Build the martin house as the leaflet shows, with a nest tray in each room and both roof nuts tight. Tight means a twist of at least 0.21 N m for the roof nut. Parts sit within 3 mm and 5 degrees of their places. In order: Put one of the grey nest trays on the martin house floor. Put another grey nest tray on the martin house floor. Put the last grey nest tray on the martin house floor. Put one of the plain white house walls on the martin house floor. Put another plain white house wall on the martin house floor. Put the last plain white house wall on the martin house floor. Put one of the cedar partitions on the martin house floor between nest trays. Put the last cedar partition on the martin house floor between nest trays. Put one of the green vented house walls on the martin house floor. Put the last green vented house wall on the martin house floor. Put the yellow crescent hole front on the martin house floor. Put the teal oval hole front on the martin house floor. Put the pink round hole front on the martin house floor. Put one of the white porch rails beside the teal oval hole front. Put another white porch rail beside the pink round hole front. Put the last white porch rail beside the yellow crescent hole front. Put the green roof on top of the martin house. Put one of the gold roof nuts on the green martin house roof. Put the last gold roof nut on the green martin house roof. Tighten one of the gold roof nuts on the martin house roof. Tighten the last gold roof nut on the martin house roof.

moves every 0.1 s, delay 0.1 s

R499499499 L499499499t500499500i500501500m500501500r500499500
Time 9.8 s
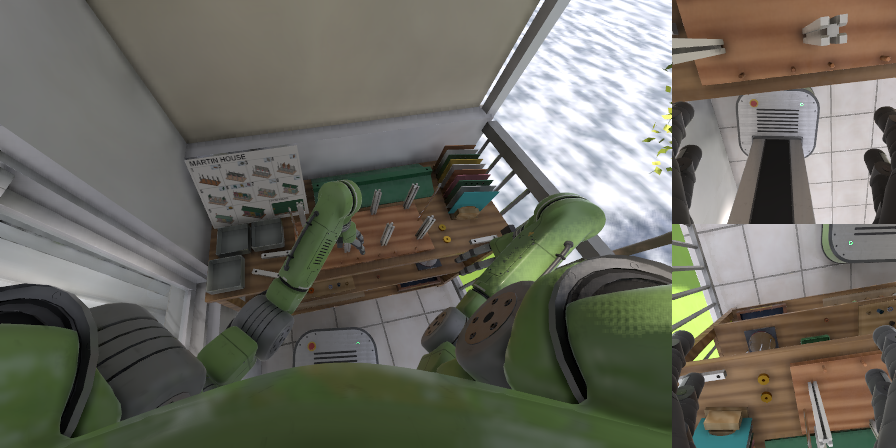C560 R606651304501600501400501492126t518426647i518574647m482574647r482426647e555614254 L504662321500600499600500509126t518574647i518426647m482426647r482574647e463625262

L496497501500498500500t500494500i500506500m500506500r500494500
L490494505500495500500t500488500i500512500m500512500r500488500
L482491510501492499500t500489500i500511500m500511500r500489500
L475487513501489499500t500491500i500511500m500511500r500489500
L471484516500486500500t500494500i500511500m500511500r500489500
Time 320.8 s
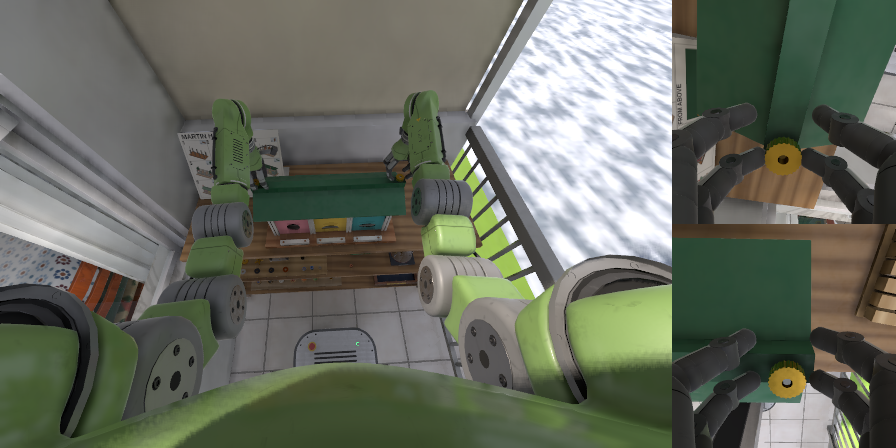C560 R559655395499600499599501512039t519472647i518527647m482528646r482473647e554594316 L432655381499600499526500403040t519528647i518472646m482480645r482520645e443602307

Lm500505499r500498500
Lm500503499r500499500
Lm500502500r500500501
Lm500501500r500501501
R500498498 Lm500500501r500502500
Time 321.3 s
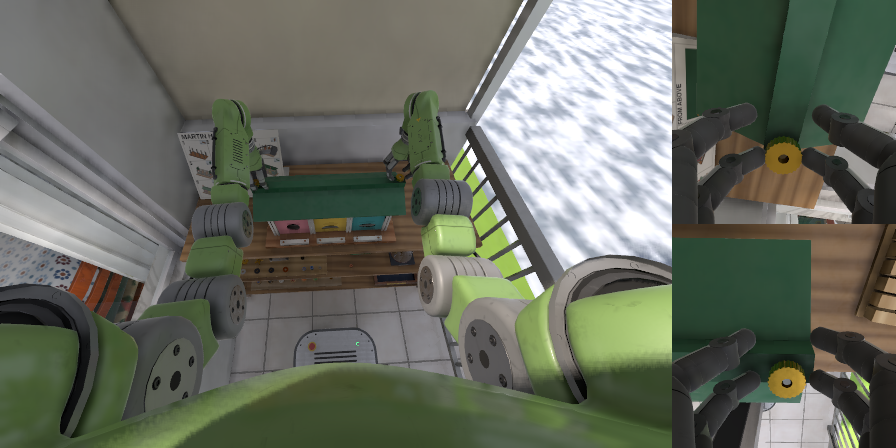C560 R559655395499600499599501512039t519472647i518527647m482528646r482473647e554594316 L432655381499600499526500403040t519528647i518472646m482479646r482522646e443602307

R500498498500501500500 L501498498500501500500m500499500r500503500
Lm500498500r500505500
Lm500498500r500504501
R501499498 Lm500497500
Lm500496500
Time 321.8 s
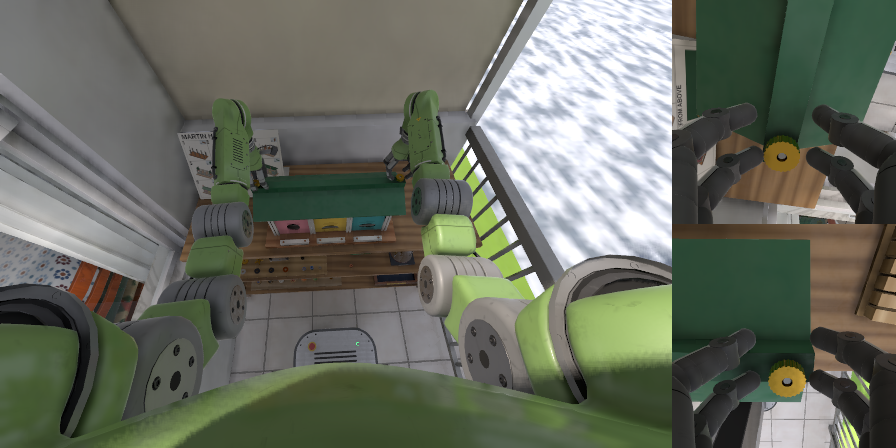C560 R559655395499600499599501512039t519472647i518527647m482528646r482473647e554594316 L432655381499600499525500403040t519528647i518472646m482476646r482527647e443602307

R500499498
hold
hold
R501499495 L496500497
R501500491 L492502496
R502501489 L490502496
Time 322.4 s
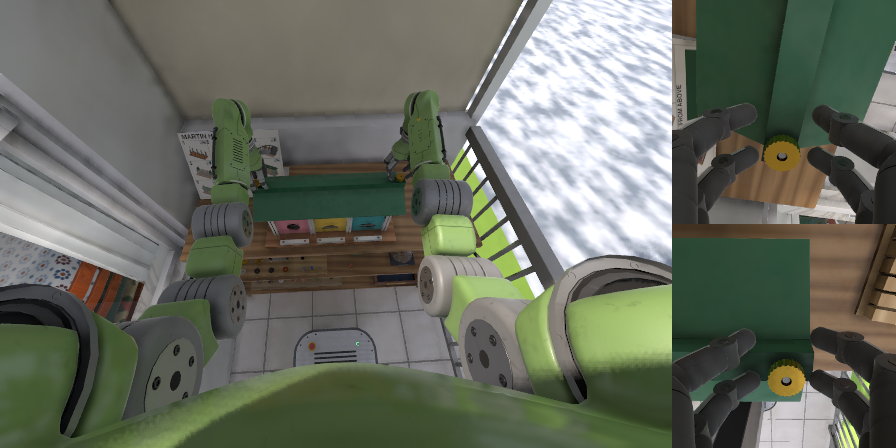C560 R559655394499600499599501512039t519472647i518527647m482528646r482473647e554594315 L431655381499600499525500403040t519528647i518472646m482473646r482527647e442602306

R502501489t500501500i500499500r500502500 L489502497t500499500i500501500r500498500
R501500492t500507500i500493500m500494500r500507500 L492502498t500493500i500506500m500506500r500493500
R500500496500501500500t500512500i500488500m500489500r500512500 L497500498500501501500t500488500i500512500m500511500r500488500
Rt500512500i500488500m500489500r500512500 Lt500488500i500512500m500511500r500487500
R500500498t500510500i500489500m500489500r500508500 L501499499t500490500i500512500m500511500r500493500
